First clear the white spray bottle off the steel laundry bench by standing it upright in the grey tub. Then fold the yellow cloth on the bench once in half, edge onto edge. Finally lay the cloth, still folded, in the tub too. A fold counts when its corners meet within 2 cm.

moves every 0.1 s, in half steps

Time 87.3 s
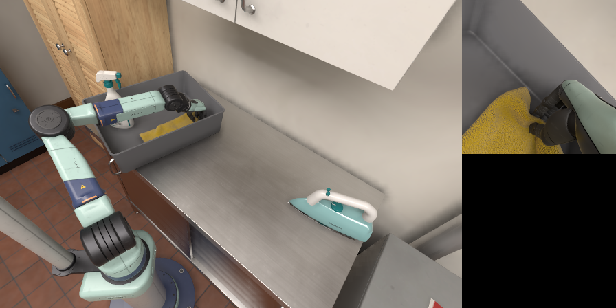C549 R475693468508599508563489577003t514535625i519553626m503553626r487547621l473549609e376638388

R500496498497450503500
R500498498497450503500
R500502498497450503500t504534485
R500504500497450503500
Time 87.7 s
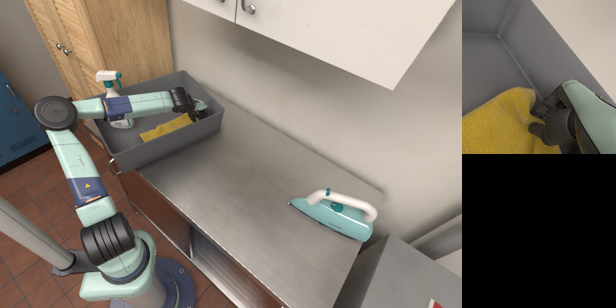C549 R475693468504600508540491591003t515535625i519553626m503552626r487547621l473549609e385628386

R500504500497452503500
R500506500497454503500
R500504500499462502500
R500504500498470500500
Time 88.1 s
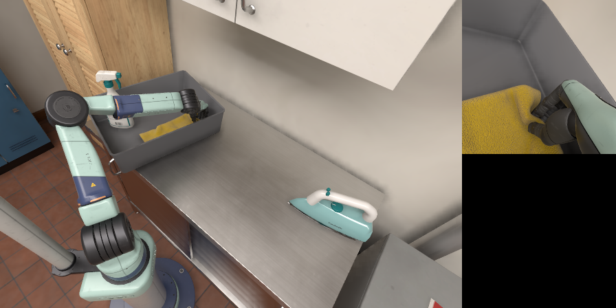C549 R475694468501600507518493598002t516535625i519553626m503552626r487547621l473549609e394622387

R500502500m501490495
R500502500500490500500
hold
hold
